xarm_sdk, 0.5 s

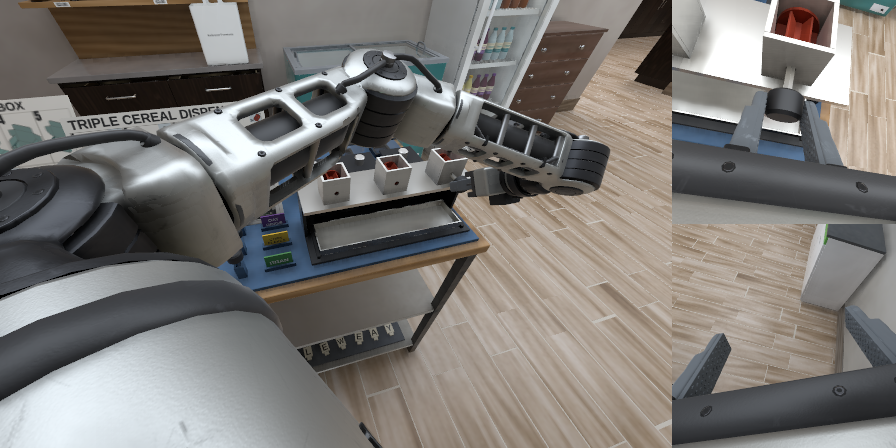R 413 -356 462, 77 -36 -53, -18 -92 36, 110. L 602 174 176, 36 65 -67, 87 -49 -1, 33. Base. Head 45 46. Camera 97 57 510, 49 49 -72, 71 -71 0
right.set_servo_cartesian([413.2, -355.8, 461.6, 146.0, -50.1, 16.3])
right.set_gripper_position(850)
left.set_servo_cartesian([602.3, 174.3, 176.1, -178.8, -47.8, 59.7])
left.set_gripper_position(252)
base.move(0.0, 0.0, 0.0)
head.move(45.0, 46.0)

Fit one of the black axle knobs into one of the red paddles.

left.set_servo_cartesian([614.7, 196.7, 176.2, -178.9, -47.8, 59.8])
left.set_gripper_position(177)
